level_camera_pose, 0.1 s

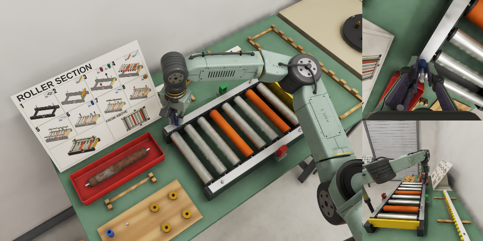R -29 862 570, 0 100 0, 90 0 -45, 15. Base. Camera 1815, -1 84 55, 100 2 0
R493716393500600500590500455015 B500500500

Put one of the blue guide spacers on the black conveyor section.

R493716393500600500590500455032
